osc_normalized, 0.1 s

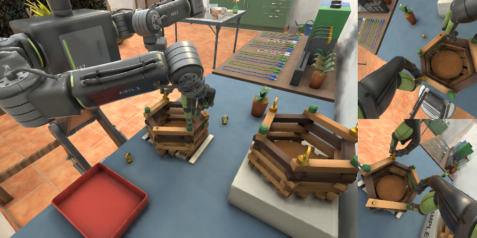R 539 1 148, 1 -1 -100, -19 98 -2, 33, tips 15 23 125, 23 71 125, 7 71 126, -10 40 66, -22 39 60. L 381 73 150, -19 -28 -94, -52 -78 34, 1, tips 15 -40 124, 23 -54 124, 6 -57 124, -10 -40 58, -21 -41 52. Base. Camera 758 -377 482, -46 64 -62, 83 56 -3

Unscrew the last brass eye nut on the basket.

[0.000, 0.000, 0.000, 0.000, 0.000, 0.000, 0.29, 0.000, 0.000, 0.000, 0.000, 0.000, 0.000, 0.000, 0.000, 0.000, 0.000, 0.000, 0.000, 0.000, 0.000, 0.000, 0.000, 0.000, 0.000, -0.001, 0.002, 0.004, 0.94, -0.004, 0.031, 0.007, 0.001, -0.016, 0.003, -0.001, -0.021, 0.003, 0.000, 0.000, 0.000, 0.000, 0.000, 0.000, 0.000, 0.000, 0.000]
